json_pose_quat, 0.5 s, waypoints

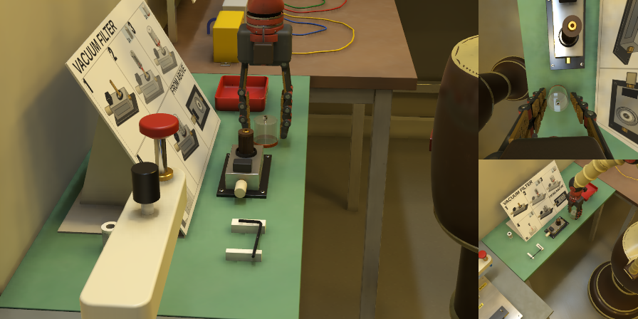R 480 202 39, -1 0 -100, 97 24 -1, 54. Camera 76 1458 616, 31 -84 -44, -94 -33 -1
{"arm": {"position": [0.480, 0.202, 0.039], "rotation": [0.002, -0.617, -0.787, 0.002], "gripper": 0.054}}

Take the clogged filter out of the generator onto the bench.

{"arm": {"position": [0.480, 0.202, 0.069]}}
